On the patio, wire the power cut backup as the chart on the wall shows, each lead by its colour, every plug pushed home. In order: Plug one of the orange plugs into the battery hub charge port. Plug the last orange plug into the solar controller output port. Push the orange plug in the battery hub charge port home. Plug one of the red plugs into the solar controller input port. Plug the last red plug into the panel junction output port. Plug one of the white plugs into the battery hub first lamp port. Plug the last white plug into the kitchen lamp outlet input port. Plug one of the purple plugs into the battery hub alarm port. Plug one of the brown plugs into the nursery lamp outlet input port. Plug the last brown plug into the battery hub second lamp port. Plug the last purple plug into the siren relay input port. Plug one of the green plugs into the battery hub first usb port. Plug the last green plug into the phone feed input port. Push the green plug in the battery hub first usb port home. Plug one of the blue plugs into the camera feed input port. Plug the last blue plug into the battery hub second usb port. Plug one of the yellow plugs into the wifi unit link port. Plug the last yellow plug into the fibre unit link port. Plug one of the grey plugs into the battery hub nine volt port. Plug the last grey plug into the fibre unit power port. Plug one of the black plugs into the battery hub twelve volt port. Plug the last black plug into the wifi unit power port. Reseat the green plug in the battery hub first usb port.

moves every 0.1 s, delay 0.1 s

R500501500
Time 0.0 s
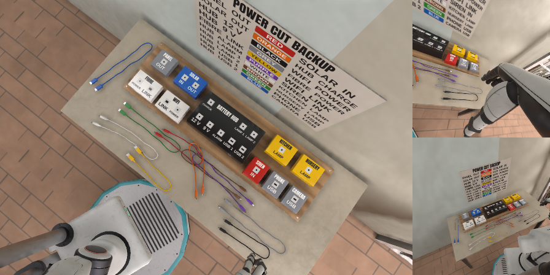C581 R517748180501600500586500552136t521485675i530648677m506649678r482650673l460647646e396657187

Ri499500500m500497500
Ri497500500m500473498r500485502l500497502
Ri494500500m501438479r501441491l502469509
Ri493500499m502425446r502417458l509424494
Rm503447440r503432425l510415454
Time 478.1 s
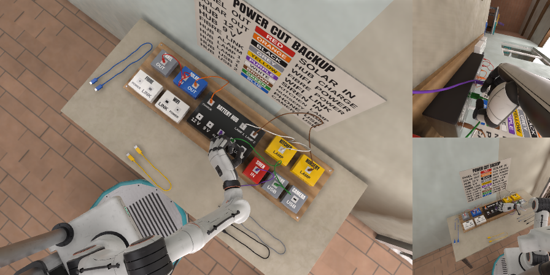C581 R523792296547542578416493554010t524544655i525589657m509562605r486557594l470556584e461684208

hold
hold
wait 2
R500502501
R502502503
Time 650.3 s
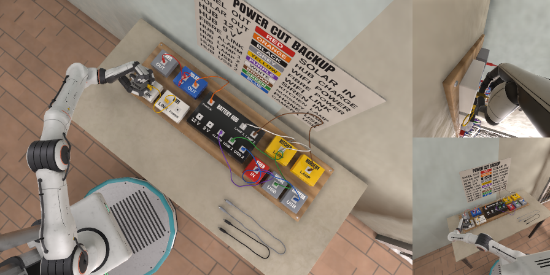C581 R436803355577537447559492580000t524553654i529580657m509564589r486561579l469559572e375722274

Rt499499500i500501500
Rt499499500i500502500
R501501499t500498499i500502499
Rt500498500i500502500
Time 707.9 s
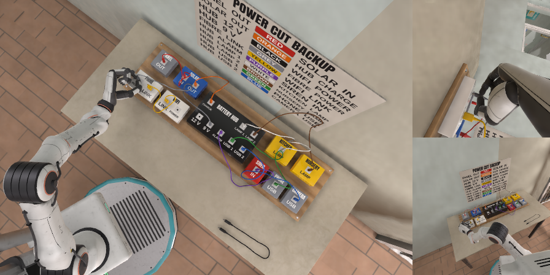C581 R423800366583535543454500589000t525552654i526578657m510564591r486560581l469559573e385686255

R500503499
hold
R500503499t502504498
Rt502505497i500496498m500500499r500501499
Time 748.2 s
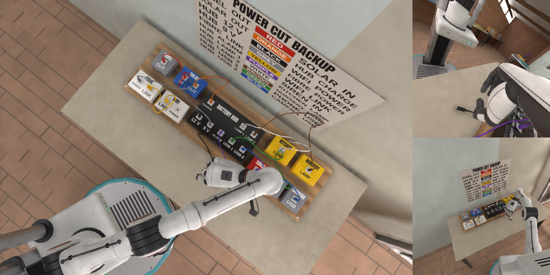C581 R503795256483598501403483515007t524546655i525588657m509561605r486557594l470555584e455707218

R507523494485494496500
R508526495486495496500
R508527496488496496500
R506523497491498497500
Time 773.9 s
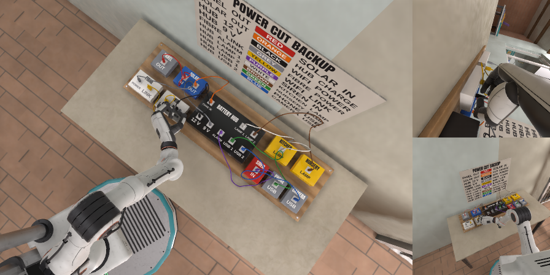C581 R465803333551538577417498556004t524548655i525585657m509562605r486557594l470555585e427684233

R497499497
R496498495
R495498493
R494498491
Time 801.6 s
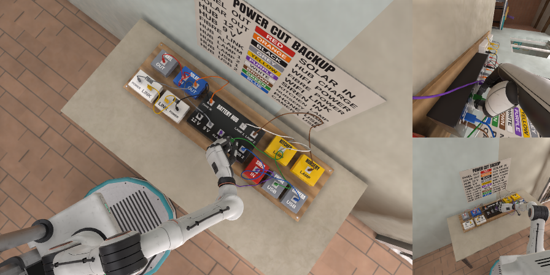C581 R522794295553549569420501561002t521550676i525580678m509564589r485561579l469559572e444687210

hold
R499502499
R499501499
hold
hold
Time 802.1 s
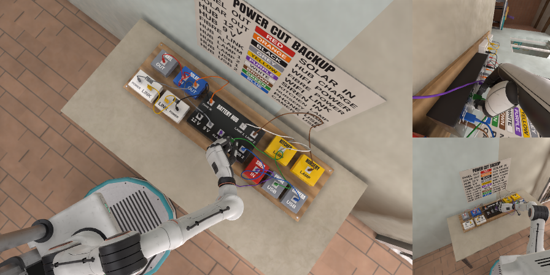C581 R522794295553550569420501561002t522549676i526580678m509564589r485561579l469559572e444687210

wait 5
Rt509525491
hold
hold
R499501499
R499500500
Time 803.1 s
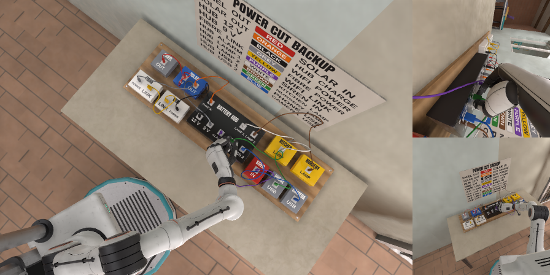C581 R522793295553550569420501561002t523549676i526580678m509564589r485561579l469559572e444687209

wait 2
R499499499
hold
R499498499
hold
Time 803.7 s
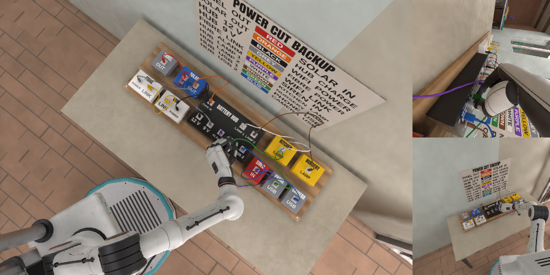C581 R522793295553550569420502561002t524549676i526580678m509564589r485561579l469559572e444686209

R499498500
R500498500
R500497499
hold
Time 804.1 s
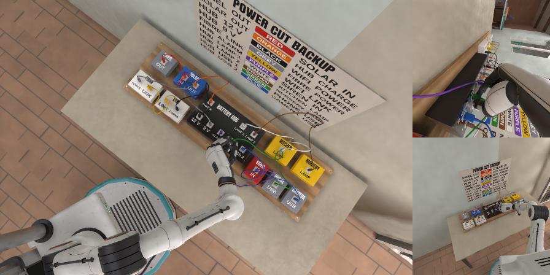C581 R522793295553550569420502561002t525549676i526580678m509564589r485561579l469559572e444686209

hold
R499498500
R499497500
hold
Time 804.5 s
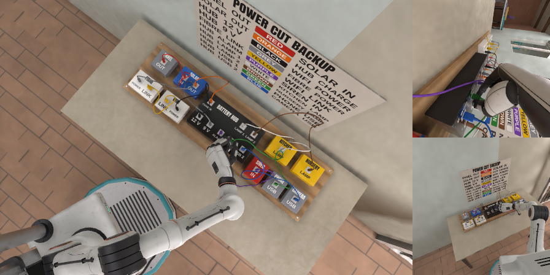C581 R522793295553550569420501560002t527549676i526580678m509564589r485561579l469559572e444686209

R499497499
Rt503526491
hold
hold
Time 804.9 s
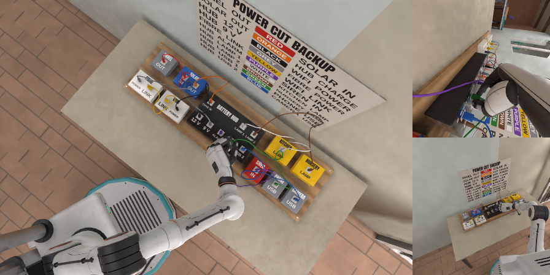C581 R522792295553550569420501560002t528548676i526579678m509564589r485561579l469559572e444686209

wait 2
Rt502526491
R500497499
R500496499
hold
R499496500501500500500t501526491
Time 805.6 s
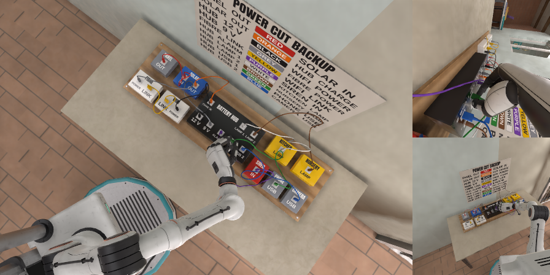C581 R522792295553550569420501560002t528549676i526579678m509564589r485561579l469559572e444686209

R499496500
hold
R499497499
R499497499
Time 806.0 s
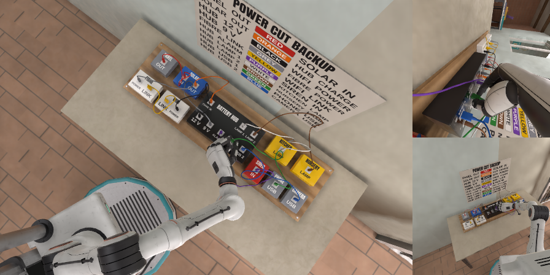C581 R522791295553550569420501560002t528548677i526579678m509564589r485561579l469559572e444686209

Rt500526491
R498501499
hold
hold
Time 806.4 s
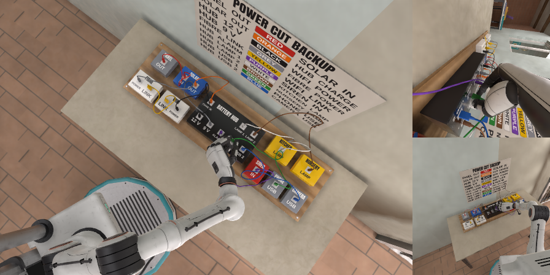C581 R522790295553549569420501560002t526549676i525580678m509564589r485561579l469559572e443685209

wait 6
R501501499
hold
Rt500526491
R499502500
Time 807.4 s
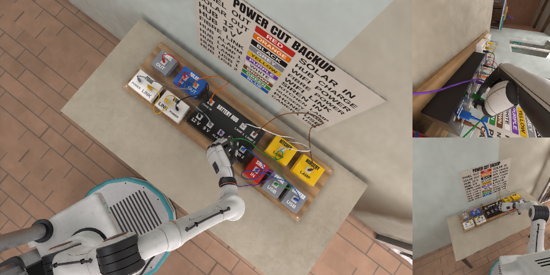C581 R522790295553549569420501560002t526549676i525580678m509564589r485561579l469559572e443685209

hold
R500503500
hold
R499502500
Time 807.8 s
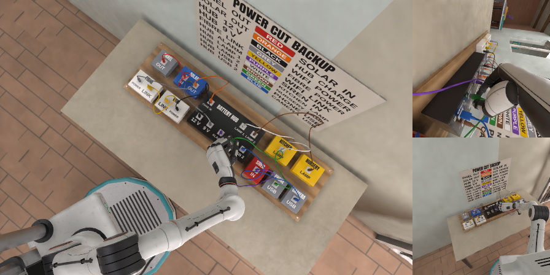C581 R522791295553549569420501560002t524549676i525580678m509564589r485561579l469559572e444686209

R499502500
R499503500
hold
R499503499
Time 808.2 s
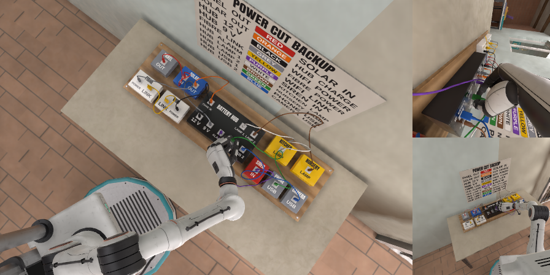C581 R522791295553549569420501560002t523549676i525580678m509564589r485561579l469559572e444686209

R500504499
hold
R500500499
Rt505526491
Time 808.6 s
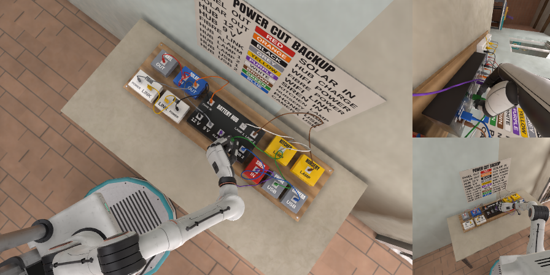C581 R522791295553549569420501560002t522549676i525580678m509564589r485561579l469559572e444686209

hold
hold
hold
hold
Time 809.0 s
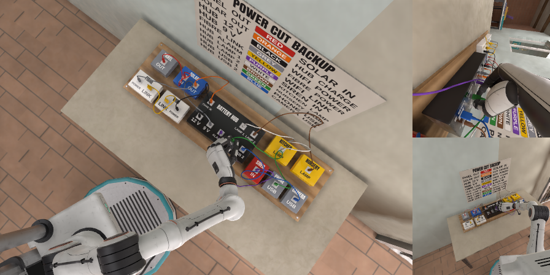C581 R522791295553549569420501560002t523549676i525580678m509564589r485561579l469559572e444686209

R500501500501500501500
R500500500501500502500
R499499499502500503500
R499499499502500503500
hold
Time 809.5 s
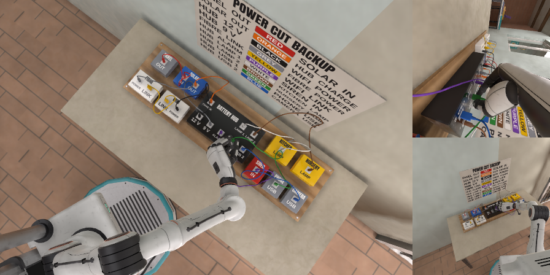C581 R522790295552550570420498561002t523549676i526580678m509564589r485561579l469559572e444686209

hold
hold
hold
R499501500501500501500
R499501500502500502500
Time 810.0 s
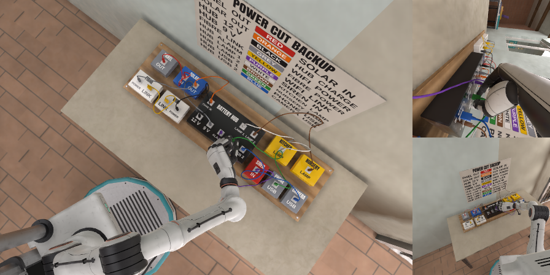C581 R522790295551550570421496561002t523549676i526580678m509564589r485561579l469559572e445687209

R499501500503500503500
hold
R499501500501500501500
hold
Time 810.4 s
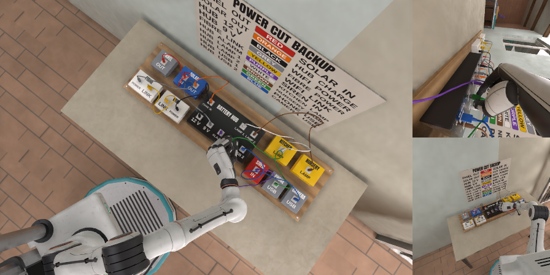C581 R522790295549550572421491560002t523549676i526580678m509564589r485561579l469559572e446688209

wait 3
R500501500
R500502500
hold
R500503499
hold
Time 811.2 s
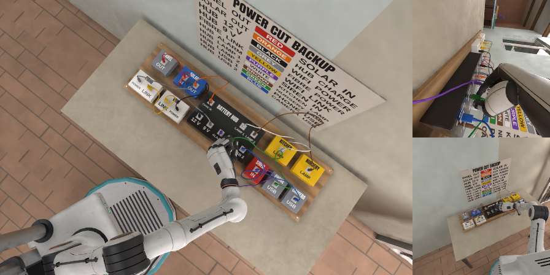C581 R522791295549550572421491560002t523549676i526580678m509564589r485561579l469559572e446688209

R499502500t505526491i502476490
R499502500
R499503500
hold
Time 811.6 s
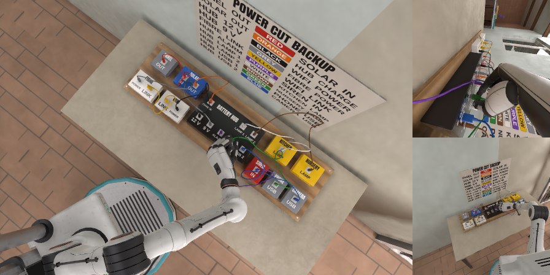C581 R522791295549549572421491560002t524549676i525580678m509564589r485561579l469559572e446688209

R499500500
hold
hold
hold
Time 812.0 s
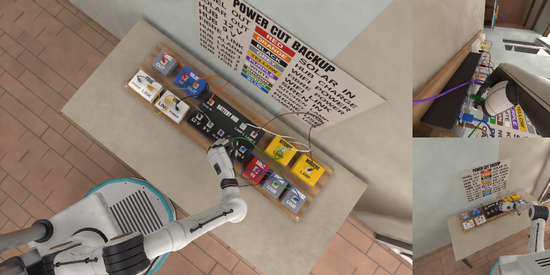C581 R522791295549550572421491560002t524549676i525580678m509564589r485561579l469559572e446688209

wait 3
R499502500
R499503499
hold
hold
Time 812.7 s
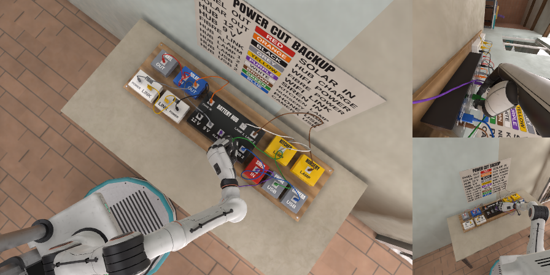C581 R522791295549549572421491560002t524549676i525580678m509564589r485561579l469559572e446688209

R499503499
hold
R499502499
hold
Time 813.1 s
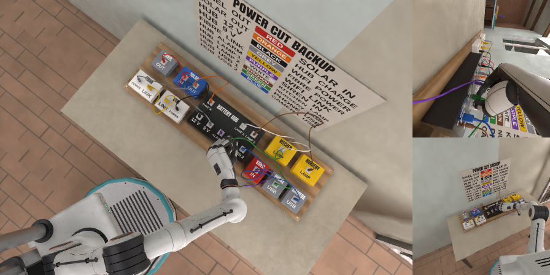C581 R522791295549549572421491560002t524549676i525580678m509564589r485561579l469559572e446688209

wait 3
R499501500
hold
R499501499
R500501499
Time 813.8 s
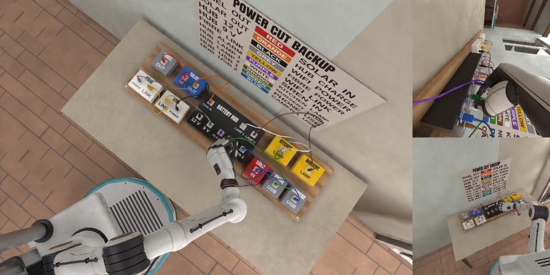C581 R522791295549549572421491560002t524549676i525580678m509564589r485561579l469559572e446688209

hold
hold
R500502499
R500503499
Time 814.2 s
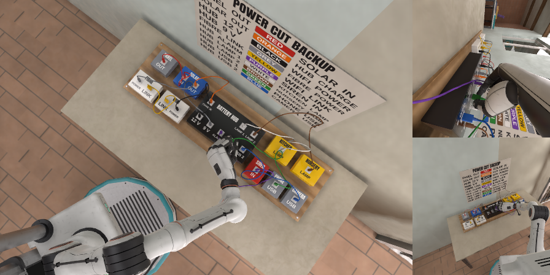C581 R522791295549549572421491560002t524549676i525580678m509564589r485561579l469559572e446688209

hold
R499504500
R499505500
hold
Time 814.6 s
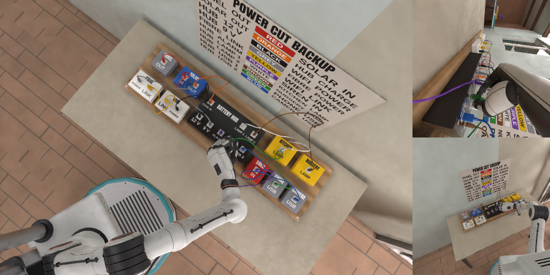C581 R522791295549549572421491560002t524549676i525580678m509564589r485561579l469559572e446689209

R499500499
R499499499
hold
hold
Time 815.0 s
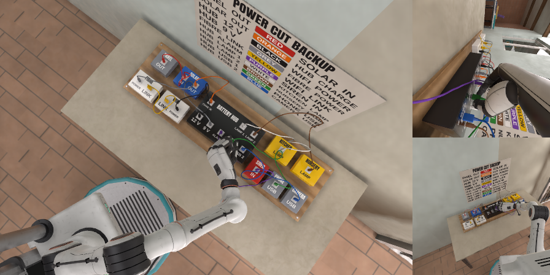C581 R522791294549550572421491560002t524549676i525580678m509564589r485561579l469559572e446688209

hold
hold
R499502500
R499505500
R499507500
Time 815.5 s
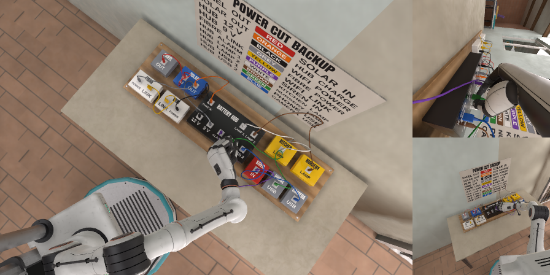C581 R522791295549549572421491560002t524549676i525580678m509564589r485561579l469559572e446688209

R499508499
R499507499
R499506499
R499506500
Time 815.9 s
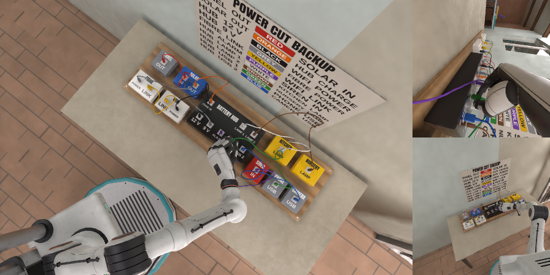C581 R522792295549549572421491560002t523549676i525580678m509564589r485561579l469559572e447689209

R499507500
hold
R499507499
hold
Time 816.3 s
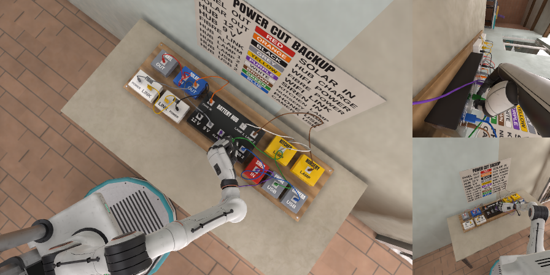C581 R522793295549549572421491560002t523549676i525580678m509564589r485561579l469559572e447689209

R499506499
hold
R499506500
R499506500
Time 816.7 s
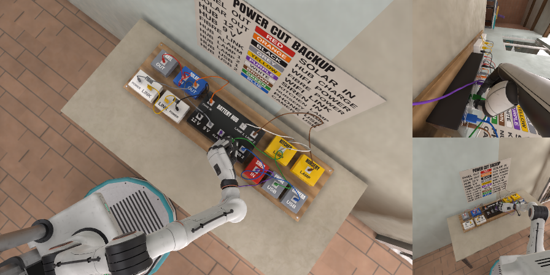C581 R522793295549549572421491560002t523549676i525580678m509564589r485561579l469559572e447690209

R499507499t506526490i502476490
hold
hold
hold
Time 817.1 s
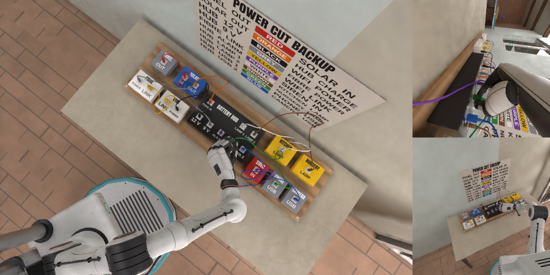C581 R522794295549549572421491560001t522550676i523580678m509564588r485561579l469559572e447690209

hold
R500502500t504513496i502488496
R499503500t500500501i500499500l500500501
R499502499t500499500i500501500l500500501
R499501499t500499500i500501500l501500500
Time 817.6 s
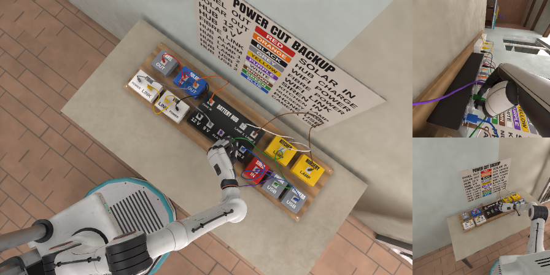C581 R522794295549549572421491560003t521549676i523581678m509564589r485561579l469559572e447690209

R498499497t501499499i500502499l501500500
R497497495t501498499i500502499
R495496492t500495500i499507500m500498506r500498505l501498503
R493496490t500496501m500499506l501496505
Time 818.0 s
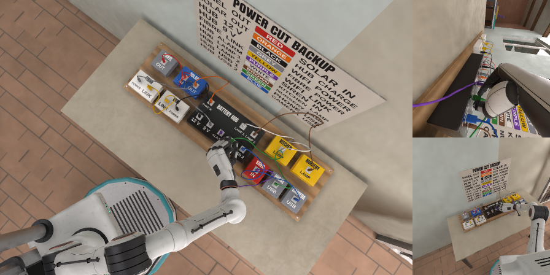C581 R521793294549549572421491560006t522547676i523584677m509564589r485561579l469559572e447689208

R491493488t500499501m500498511r501496506l500499506
R489489486m499500506r500499508l501499504
R487487484t500501500i500499500m499501506
R485486482m500500503r500501505l501500502
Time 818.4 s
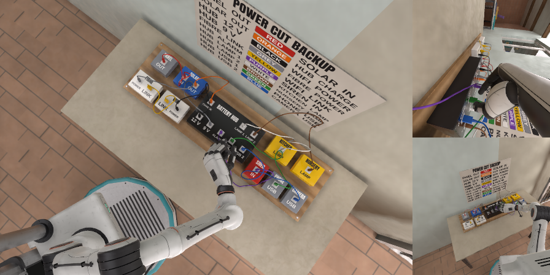C581 R518789288549549572421491560011t521543677i522590678m509562599r486557587l469556579e443684205

R485485481m500500503r500500503l500500502
R485486482m500500503r500500503l500500502
R490492489m500500503l500500502
Rr500500501l501500503
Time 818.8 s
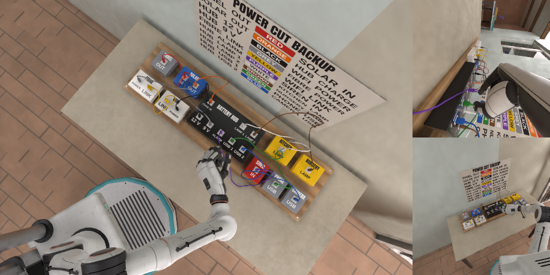C581 R512782281549549572421491561011t521544677i522589678m509562603r486557593l469556581e437677201

hold
hold
hold
hold
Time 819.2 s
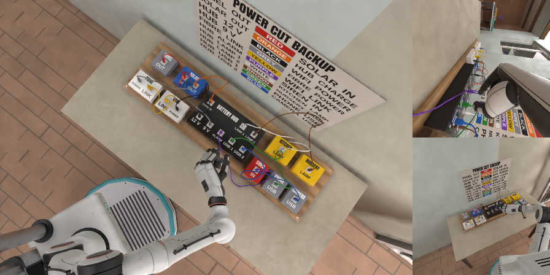C581 R511782280549550572421491560010t521544677i522589678m509562605r486557594l470556584e436676201

R492497489t500494500i499506500
R484492478t500489500i499511500
R479489472t500484500i499516500
R477491472t500483500i500517500
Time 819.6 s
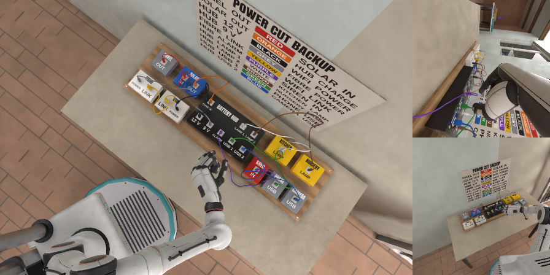C581 R506779274549549572421491560023t521536677i521597678m509562605r486557594l470556584e433674198

R477493472t500483500i500517500
R481495476t500483500i500517500
R489498485500499501500t500482500i500517500
R496500495t500482500i500517500
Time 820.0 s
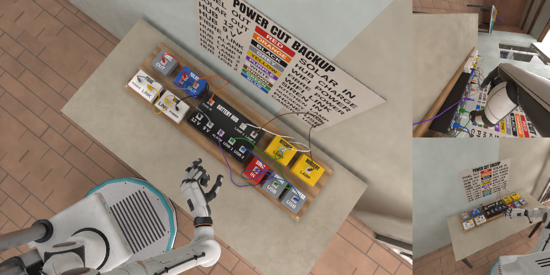C581 R498776263549549572421491560056t521514677i521620678m509562605r486557594l470556584e425668193

Rt500483500i500516500
Rt500486500i500515499
Rt500486498i500513498
hold
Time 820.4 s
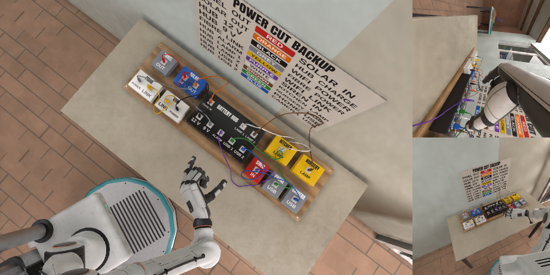C581 R497776263548549572421490560090t521492677i521643678m509562605r486557594l470556584e424668192

hold
hold
hold
hold
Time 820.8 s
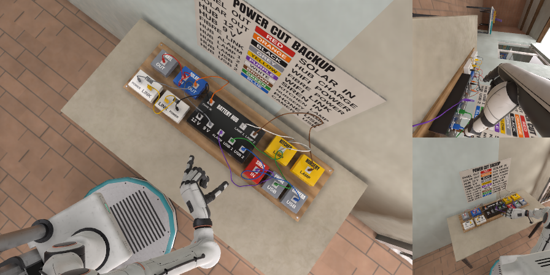C581 R497776263548550572421490560099t521485675i521648676m509562605r486557594l470556584e424668193

hold
hold
hold
hold
